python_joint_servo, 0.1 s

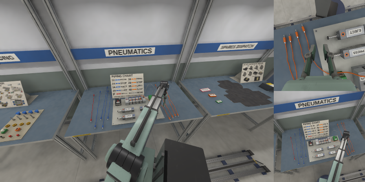R joints 101 88 120 132 -11 -111 -27, -112 -601 108, -10 42 -90, 97 23 0, 25. Torso joints 712. Base. Camera -23 88 852, 20 -74 -65, -96 -27 0
arm.servo_j([1.768, 1.530, 0.120, 0.132, -0.195, -1.939, -0.463])
arm.gripper.move(0.025)
torso.move(0.712)
base.move(0.000, 0.000, 0.000)

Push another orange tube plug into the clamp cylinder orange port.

arm.servo_j([1.756, 1.474, 0.128, 0.140, -0.416, -1.970, -0.731])
